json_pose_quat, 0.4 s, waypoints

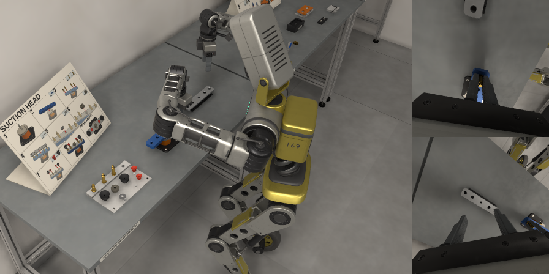R 340 -299 1051, 0 0 -100, -43 90 0, 60. L 397 -70 934, 0 0 -100, -94 35 0, 11. Base. Camera 3 1228 2118, 15 -71 -69, -97 -25 5
{"right": {"position": [0.340, -0.299, 1.051], "rotation": [0.000, -0.219, 0.976, 0.001], "gripper": 0.060}, "left": {"position": [0.397, -0.070, 0.934], "rotation": [0.000, 0.570, -0.822, 0.000], "gripper": 0.011}, "base": [0.000, 0.000, 0.000]}

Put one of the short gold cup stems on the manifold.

{"left": {"position": [0.398, -0.069, 0.933], "gripper": 0.026}}
